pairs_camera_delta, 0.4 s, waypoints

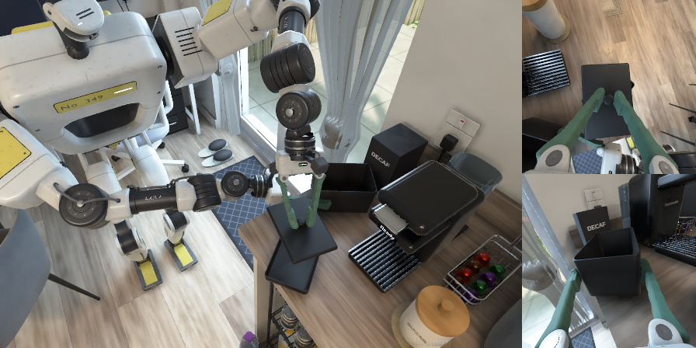R 168 35 926, 97 1 24, 15 74 -66, 116. L 92 104 729, 6 94 33, -99 10 -10, 19. Camera 748, 1 -69 -73

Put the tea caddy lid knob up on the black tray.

R: position x=+0 y=+0 z=+0 rotation rx=+0.0 ry=+0.2 rz=+0.0 grip=-21 | L: position x=-6 y=+22 z=+2 rotation rx=-0.4 ry=+11.4 rz=+12.0 grip=-11
